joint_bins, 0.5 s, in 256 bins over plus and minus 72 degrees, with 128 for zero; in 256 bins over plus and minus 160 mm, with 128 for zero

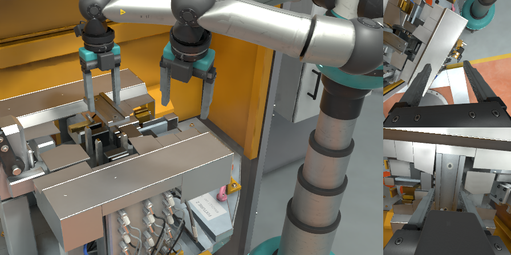R joints 85 -16 81 44 102 94 61, 558 -212 193, 0 6 -100, 100 3 0, 52. L joints 97 17 -84 59 -74 96 -99, 493 32 304, -11 -22 -97, -61 79 -11, 69. Torso joints 380. Camera 926 715 811, -45 -69 -57, -85 52 5

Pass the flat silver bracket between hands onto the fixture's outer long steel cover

131 124 133 123 132 129 138 133 121 112 131 81 133 119 150 220 128
